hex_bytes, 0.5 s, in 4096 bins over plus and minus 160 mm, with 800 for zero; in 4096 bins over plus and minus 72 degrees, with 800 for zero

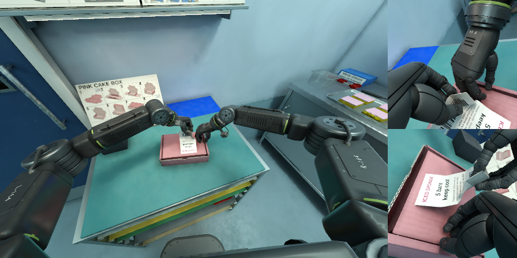R 42 506 401, -2 100 -6, -97 0 23, 7, tips 13 30 104, 18 49 105, 4 49 105, -11 50 102, -23 52 92. L -24 449 401, 26 95 -18, -51 -3 -86, 0, tips 13 -36 104, 18 -49 104, 4 -42 105, -10 -41 102, -23 -43 92. Base. Head -5 46. Camera 1452, 0 72 69, 100 0 0

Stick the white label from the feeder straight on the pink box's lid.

7FE7FC800800800800D907FA7F28058008008008018108028008008008008008007307769347FE7FD7FFFF180080080080280C7FF800800800800800800800800800800800800800800
